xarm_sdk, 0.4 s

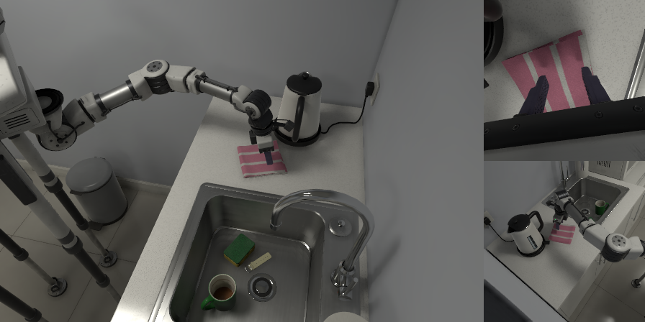R 807 -354 963, 18 -9 -98, -48 -88 -1, 52. Camera 329 -945 1773, 36 57 -74, 84 -54 0
arm.set_servo_cartesian([806.5, -354.1, 962.7, -179.3, -11.6, -29.0])
arm.set_gripper_position(398)

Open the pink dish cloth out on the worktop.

arm.set_servo_cartesian([816.8, -410.7, 963.6, -179.9, -22.3, -26.2])
arm.set_gripper_position(146)
